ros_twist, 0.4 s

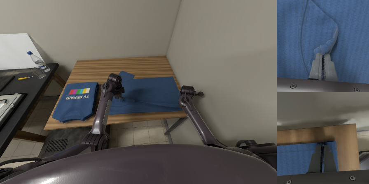R 436 -408 35, 0 -34 -94, -100 0 0, 3. L 538 103 64, 0 0 -100, 100 0 0, 4. Base. Head -5 54. Camera 127 -8 691, 58 -5 -81, -9 -100 0

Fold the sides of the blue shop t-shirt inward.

right_twist: {linear: {x: -0.017, y: -0.002, z: 0.008}, angular: {x: -0.01, y: -0.01, z: 0.02}}
right_gripper: {position: 0.002}
left_twist: {linear: {x: -0.040, y: -0.001, z: 0.043}, angular: {x: 0.00, y: 0.00, z: 0.00}}
left_gripper: {position: 0.003}
cmd_vel: {linear: {x: 0.000, y: 0.000}, angular: {z: 0.000}}
head: {pan: 0.00, tilt: 0.00}
